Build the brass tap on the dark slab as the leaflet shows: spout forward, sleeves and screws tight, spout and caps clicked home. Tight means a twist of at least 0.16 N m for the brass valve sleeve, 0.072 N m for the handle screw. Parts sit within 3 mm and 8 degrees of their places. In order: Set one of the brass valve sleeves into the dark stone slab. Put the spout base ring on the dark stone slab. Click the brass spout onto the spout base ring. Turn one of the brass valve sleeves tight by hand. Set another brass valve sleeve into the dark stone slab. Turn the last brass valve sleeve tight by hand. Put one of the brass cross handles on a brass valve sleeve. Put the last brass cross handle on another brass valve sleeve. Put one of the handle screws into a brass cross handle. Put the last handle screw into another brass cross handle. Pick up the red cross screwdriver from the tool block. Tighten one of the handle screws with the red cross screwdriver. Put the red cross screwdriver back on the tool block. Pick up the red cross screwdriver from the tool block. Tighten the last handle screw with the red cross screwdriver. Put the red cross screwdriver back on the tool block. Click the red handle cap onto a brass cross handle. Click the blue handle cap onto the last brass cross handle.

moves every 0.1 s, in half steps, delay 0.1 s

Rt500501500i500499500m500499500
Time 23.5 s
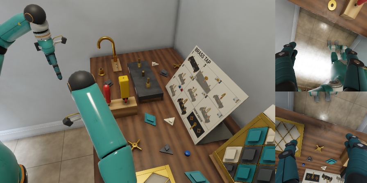C540 R459629344500600500448500586126t500425646i512574647m488574647e487602282 L403606420500600500552500414126t500575645i512426647m488426647e338583431

R509502495500502500500t500503501i500498501m500498501e502492487
R523504484500504500500t500506503i500495502m500495502e505486469
R541504471500508500500t500502501i500498501m500498501e508478447
R558506464500510500500t500508503i500493502m500493502e507472433
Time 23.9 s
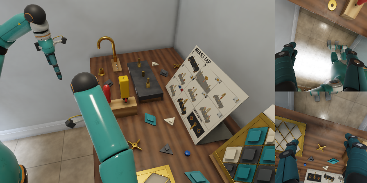C540 R464630341500600500451500587124t500429648i512570648m488570648e488599276 L403606420500600500552500415126t500575645i512426647m488426647e338583431

R568506458500512500500t500501498i500498499m500498499e503466422
R574506452500514500500e497464420
R577502450500514500500t500498497i500500498m500500498e497476428
R580500451500514500500t500502499i500498499m500498499
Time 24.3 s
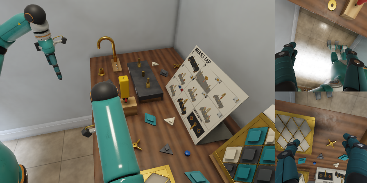C540 R480630331500600500460500592119t500431646i512567647m488567647e488592259 L403606420500600500552500414126t500575645i512426647m488426647e338582431

R582504450500516500500t500504499i500497499m500497499
R581506448500516500500t500505500i500496500m500496500
R574506449499514498500t500504500i500496500m500496500
R569508452499514498500t500503500i500496500m500496500e495504461
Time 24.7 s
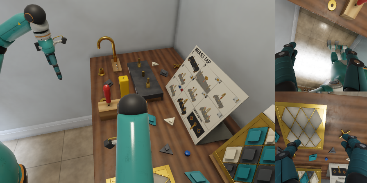C540 R497632319500600500471500596110t500436646i512563647m488563647e488595248 L403606420500600500552500414126t500575645i512426647m488426647e338582431

R558506461500510500500i500496500m500496500
R545502471500508500500t500502500i500496500m500496500
R528502484t500503500
R512502493499502498500i500498500m500498500
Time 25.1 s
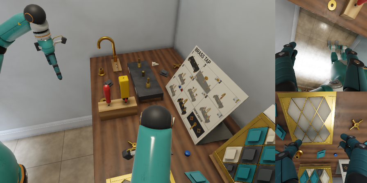C540 R507632313499600500477500597102t500439646i512559647m488559647e488595244 L403606420500600500552500415126t500575645i512426647m488426647e338582431

Rt500509501i500492501m500492501
Rt500501500i500498500m500498500
Rt500498500i500500499m500500499
R512502493500504500500t500498500i500501500m500501500
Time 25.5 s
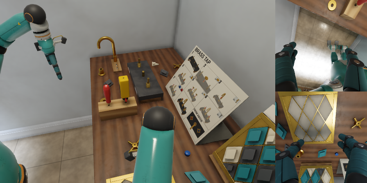C540 R508633313500600500477500597095t500443646i512555647m488555647e488595244 L403606420500600500552500415126t500575645i512426647m488426647e338582431

R530506480500510500500t500499500
R554512466500516500500t500502500i500499500m500499500
R578520454500522500500t500507500i500495500m500495500
R589524445500526500500t500505500i500497500m500497500
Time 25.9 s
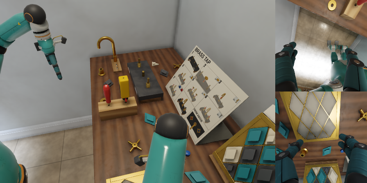C540 R519635306500600500489500599093t500444646i512554647m488554647e488597241 L403606420500600500552500414126t500575645i512426647m488426647e338582431

R588520441502528499500t500504500i500496500m500496500e497504488
R587520442501528497500i500496500m500496500
R583520444499526498500t500502500i500496500m500496500
R574518452499524498500t500502500i500496500m500496500
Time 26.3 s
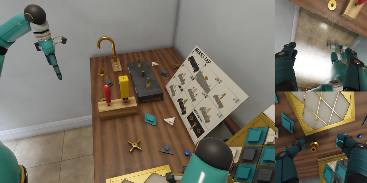C540 R538640293499600500509500600085t500447646i512550647m488550647e488599241 L403606420500600500552500415126t500575645i512426647m488426647e338583431

R558514464499518498500t500503500i500496500m500496500
R534506480499510498500t500503500
Rt500504500
Ri500497500m500497500
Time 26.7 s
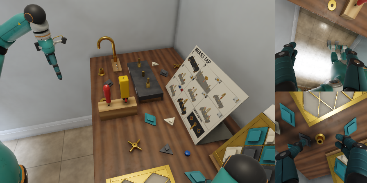C540 R546642288500600500518500598078t500451646i512546647m488546647e489600243 L403606420500600500552500415126t500575645i512426647m488426647e338583431

R500500500t500508500i500493500m500493500
Rt500501500i500498500m500498500
R508510498500506500500t500501500i500499500m500499500
R518522494500514500500t500504499i500495499m500495499
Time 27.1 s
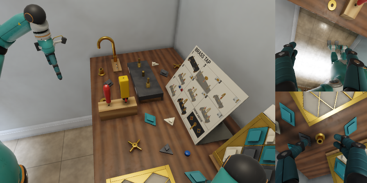C540 R547642287500600500520500598071t500455646i512542647m488542647e489601244 L403606420500600500552500414126t500575645i512426647m488426647e338583431

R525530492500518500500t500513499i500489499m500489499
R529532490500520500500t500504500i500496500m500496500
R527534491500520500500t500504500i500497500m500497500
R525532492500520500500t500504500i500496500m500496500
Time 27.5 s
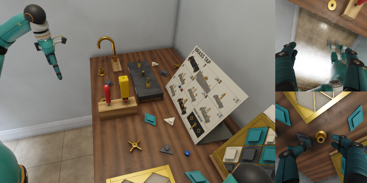C540 R553649286500600500534500594057t500462646i512536646m488536646e490604247 L403606420500600500552500415126t500575645i512426647m488426647e338583431

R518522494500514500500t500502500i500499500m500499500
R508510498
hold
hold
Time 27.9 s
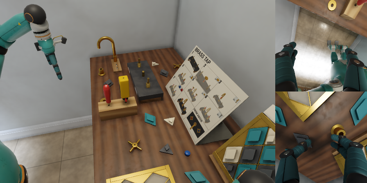C540 R555652285500600500540500592053t500464646i512534646m488534646e491606249 L403606420500600500552500414126t500575645i512426647m488426647e338583431

R502500503
R508500521500492500500
R513500541500482500500
R515500549500478500500
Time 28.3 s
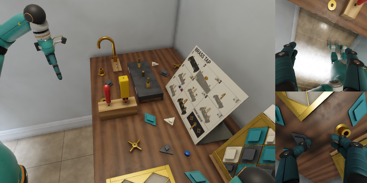C540 R557652289499600500534500594053t500464646i512534646m488534646e491606255 L403606420500600500552500415126t500575645i512426647m488426647e338583431

R515500549500476500500
R514500547499476498500
R510502545499480498500
R505500527499488498500
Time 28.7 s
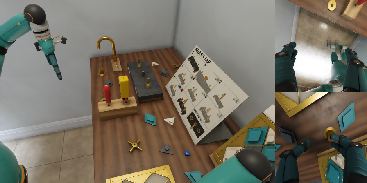C540 R560653300500600500517500598053t500464646i512534646m488534646e490606276 L403606420500600500552500414126t500575645i512426647m488426647e338583431

hold
hold
hold
hold
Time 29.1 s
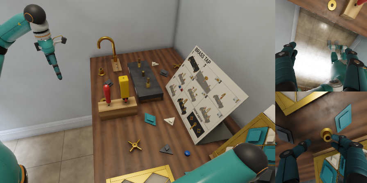C540 R560652300500600500515500599053t500464646i512534646m488534646e489606278 L403606420500600500552500414126t500575645i512426647m488426647e338583431

hold
Re498498508
hold
B502500500
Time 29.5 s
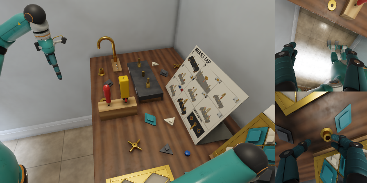C540 R560652301500600500516500599053t500464646i512534646m488534646e489605280 L403606420500600500552500414126t500575645i512426647m488426647e338583431

R499502498e506500478
R498500497 B503501500
R493500492 B504501500
R491500493 B505501500
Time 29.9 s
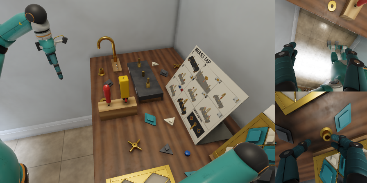C540 R560652301500600499516501599053t500464646i512534646m488534646e491605273 L404606421500600500552500414126t500575645i512426647m488426647e339582432

R494500494 B505501500
R493500492 B505501500
R489500490 B506501500
R489500490 B507501500
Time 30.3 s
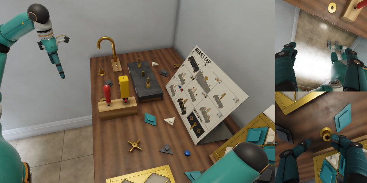C540 R560652301500600499516501599053t500464646i512534646m488534646e494606267 L406606422500600500552500415126t500575645i512426647m488426647e341582433

R489502490e500492468 Le500502500 B507502500
R489500490 B507502500
R487498489 B507501500
R487500489 B508501500
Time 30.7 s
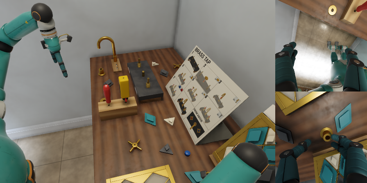C540 R560652301500600499515501599053t500464646i512534646m488534646e496604262 L408606425500600500552500415126t500575645i512426647m488426647e343583436

R490502487501500502500 B508502500
R489500490 B508502500
R488498491 B508502500
R488500488 B508501500
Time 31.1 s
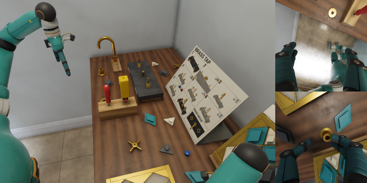C540 R560652301500600500515500599053t500464646i512534646m488534646e499604259 L411606427500600500552500415126t500575645i512426647m488426647e346583438

R488502488 B508501500
R488500488 B508501500
R488500491 B507502500
R488500491 B507502500
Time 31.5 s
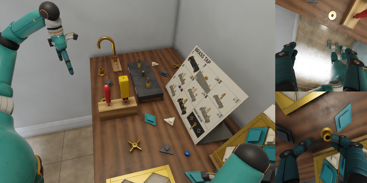C540 R560653301500600500515500599053t500464646i512534646m488534646e501604256 L414606429500600500552500414126t500575645i512426647m488426647e348583440

R490500492 B507501500
R492500491 B506501500
R493500492 B505501500
R491498493 B505501500
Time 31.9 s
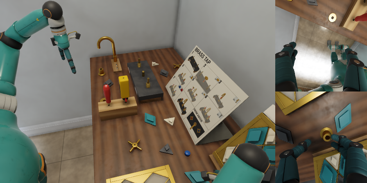C540 R560653301500600500515500599053t500464646i512534646m488534646e502604255 L416606431500600500552500414126t500575645i512426647m488426647e351583442

R491498493 B505501500
R496500493 B504501500
R496500498 B503501500
R496500498
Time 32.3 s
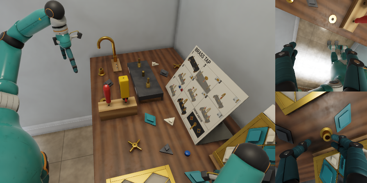C540 R560652301500600500515500599053t500464646i512534646m488534646e503604254 L417606433500600500552500415126t500575645i512426647m488426647e352583444

R498500497 B501500500
hold
hold
hold
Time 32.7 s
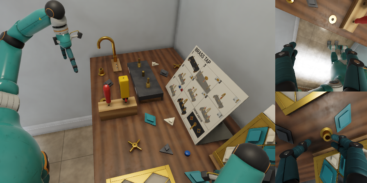C540 R560652301500600500515500599053t500464646i512534646m488534646e503604253 L417606433500600500552500414126t500575645i512426647m488426647e352583444

R499500503
R502502511
R504504519
R502508522
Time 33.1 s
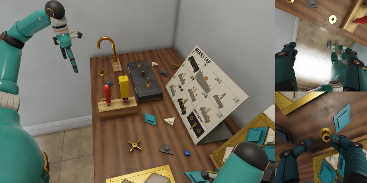C540 R560653303500600500515500599053t500464646i512534646m488534646e504604255 L417606433500600500552500414126t500575645i512426647m488426647e352583444

R501514521t500501500i500499500m500499500
R500524512
R501530506
R499528503t500504499i500497500m500497500
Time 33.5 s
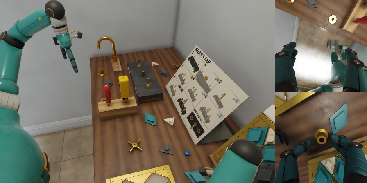C540 R561658306500600500515500599052t500465646i512534646m488534646e504606257 L417606433500600500552500414126t500575645i512426647m488426647e352583444

R498522501t500501500i500500501m500500501
R499514498i500499500m500499500
hold
hold
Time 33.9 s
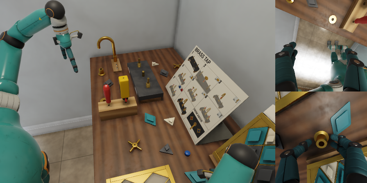C540 R560661306500600500515500599049t500466645i512532646m488532646e504608257 L417606433500600500552500414126t500575645i512426647m488426647e352583444

hold
Rt500505500i500495500m500495500
hold
Rt500505500i500495500m500495500
Rt500505500i500495500m500495500
Rt500505500i500495500m500495500
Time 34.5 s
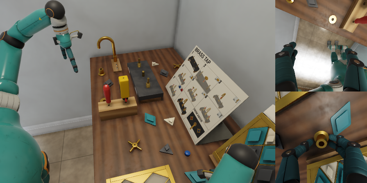C540 R560661306500600500515500599039t500471646i512528646m488528646e504608257 L417606433500600500552500415126t500575645i512426647m488426647e352583444

Rt500505500i500495500m500495500
Rt500505500i500495500m500495500
Rt500505500i500495500m500495500
Rt500505500i500495500m500495500
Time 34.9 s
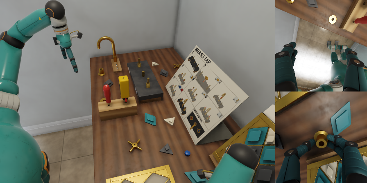C540 R560661306500600500515500599028t500477646i512522646m488522647e504608257 L417606433500600500552500415126t500575645i512426647m488426647e352583444

Rt500500499i500495500m500501500
Rt500499500i500495500m500501500
Ri500495500
Rt500507499i500497499m500495499
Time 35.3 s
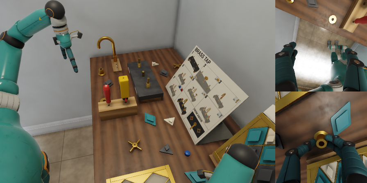C540 R560661306500600500515500599026t500477646i512517647m488522647e504608257 L417606433500600500552500415126t500575645i512426647m488426647e352583444

Rt500514495i500493497m500489497
Rt500515495i500493497m500489497
R500492500t500517493i500489495m500487495
R501478502t500519493i500487495m500484495
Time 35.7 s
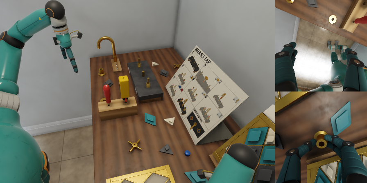C540 R560661306500600500515500599022t500479645i512516646m488521647e504607257 L417606433500600500552500414126t500575645i512426647m488426647e352583444

R503460501500498500500
R501448502500496500500t500519492m500484494
R491440501500492500500t500521491i500485494m500481493
R477440500500488500500t500523489i500483493m500479492
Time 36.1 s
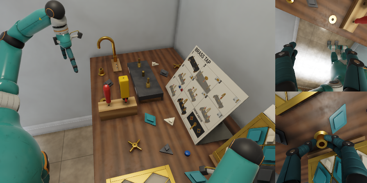C540 R560651306500600500513500599021t500480645i512516646m488521647e504604258 L417606433500600500552500415126t500575645i512426647m488426647e352583444

R463442501500486500500t500526488i500481492m500477491e491470480
R452442505500484500500
R450450506500486500500i500482492
R455466503498490501500t500525488
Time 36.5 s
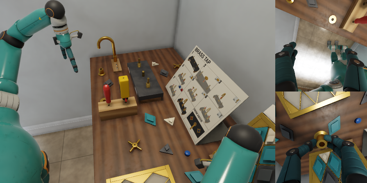C540 R552639307500600500502500600020t500481645i512515646m488521647e502598253 L417606433500600500552500414126t500575645i512426647m488426647e352582444

R469478499500494500500
hold
R497498499501498502500
hold
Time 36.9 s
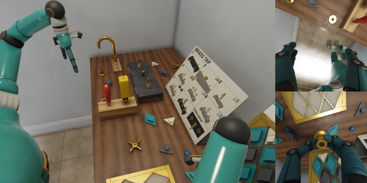C540 R547635306501600500498500600020t500481645i512515646m488521647e501597251 L417606433500600500552500414126t500575645i512426647m488426647e352582444

hold
R499496503 L500494500
R499484503e504506507 L499482498e502488499
R498464501e505502509 L497466499502500499500e498470497
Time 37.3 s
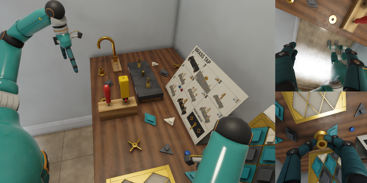C540 R546634307500600500498500600020t500481645i512515646m488521647e501598252 L417605433500600500552500415126t500575645i512426647m488426647e352581444

R499450498e504490511 L497452499e498458497
R500440500501500497500e502480515 L499442498e502452496
R500446500e500476512 L499448498e500454496
R500456500e497472511 L500456500499500498500e498458497
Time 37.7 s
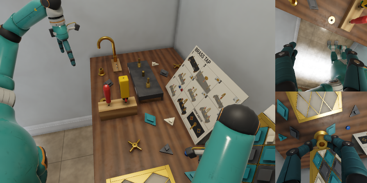C540 R546623307501600501498499600020t500481645i512515646m488521647e502594254 L417594432501600501552500415126t500575645i512426647m488426647e352571442

R500458500e495472512 L500458500e498458497
R500458500e495468512 L500458500e498458497
R500468500e493468509 L501466502e501464497
R501484502498500501500e492472507 L502482503499500503500e499470498
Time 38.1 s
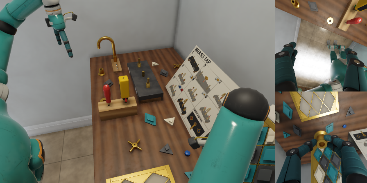C540 R546613307501600501498499600020t500481645i512515646m488521647e501587257 L417584432501600500552500415126t500575645i512426647m488426647e352562442

R503502501e494486506 L504498502e500482500
R501508502499500503500 L503504501
hold
Rm500476490
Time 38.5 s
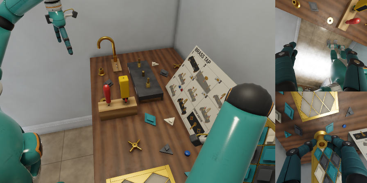C540 R547614307499600500498500600020t500481645i512515646m488521647e500586258 L417584433500600500552500414126t500575645i512426647m488426647e352560442

hold
hold
B501502499
B503506496
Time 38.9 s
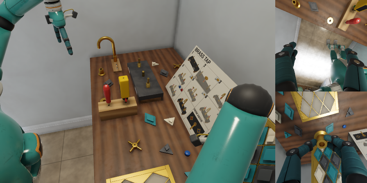C540 R546613307499600500498500600020t500481645i512515646m488521647e500586258 L417584433500600500552500415126t500575645i512426647m488426647e352560442

B505510493
B507514491
B508518489
B510522487
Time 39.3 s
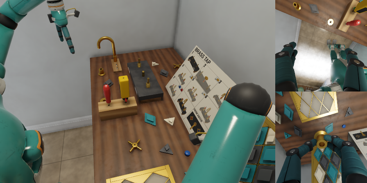C540 R546613308499600500500500600020t500481645i512515646m488521647e498586261 L419584437500600500550500413126t500575645i512426647m488426647e355560449

B511524485
B513527483
B515530481
B516532480
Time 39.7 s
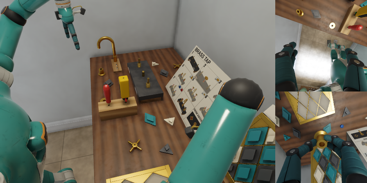C540 R544613312499600500505500600020t500481645i512515646m488521647e494585267 L424583447500600500546500411126t500575645i512426647m488426647e361560463

R501498502 B516534478
B517535477
B518537477
B518538477
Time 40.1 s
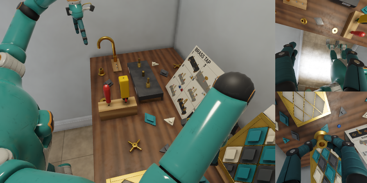C540 R543613318499600500512500599020t500481645i512515646m488521647e490585277 L432583460500600500540500408126t500575645i512426647m488426647e370560481

B518538476
L500500500 B519538476
B518537477
B517535478
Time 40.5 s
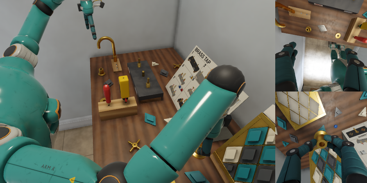C540 R542613324499600500519500598020t500481645i512515646m488521647e486585287 L442584474500600500533500406126t500575645i512426647m488426647e381560499

B517534478
B516532479
B515530481
B513528482
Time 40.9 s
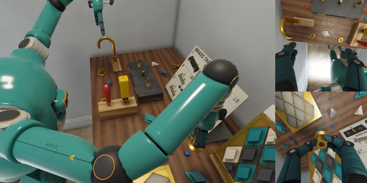C540 R541613330499600500525500597020t500481645i512515646m488521647e483585296 L451584486500600500527500404126t500575645i512426647m488426647e392560514

B512526484
B510522486
B509518488
B507515491
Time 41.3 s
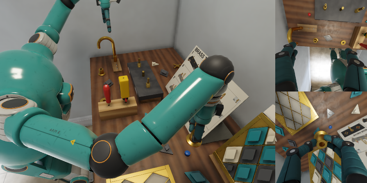C540 R541613334499600500530500595020t500481645i512515646m488521647e481585302 L458584494500600500522500402126t500575645i512426647m488426647e400560524

B505511493
B503507495
hold
hold
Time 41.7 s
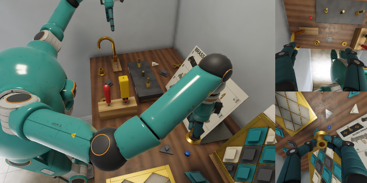C540 R541613335499600500532500595020t500481645i512515646m488521647e480585304 L461584497500600500520500402126t500575645i512426647m488426647e403560528

hold
hold
hold
L499512491500494500500
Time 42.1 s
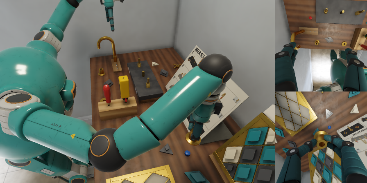C540 R541613335499600500532500595020t500481645i512515646m488521647e480585304 L461584496500600500520500402126t500575645i512426647m488426647e403560527

L498524480500486500500t500498500i500501500m500501500
Rt500524489i500483493m500475489 L494534471500478500500t500495502i500504502m500504502
L493542465500472500500t500497500i500503500m500503500
L492548458500468500500t500495501i500504501m500504501
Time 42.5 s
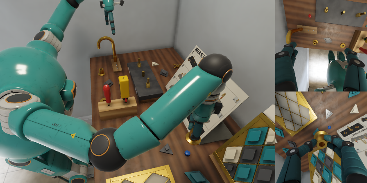C540 R541613335499600500532500595020t500481645i512515646m488521646e480585304 L460589492500600500532500405126t500572646i512428647m488428647e402561528

L487552454500466500500t500489503i500509502m500509502
L489554453497466499500t500498500i500501500m500501500
L494554455497464499500t500495501i500504501m500504501
L496558454500464500500t500504497i500498498m500498498
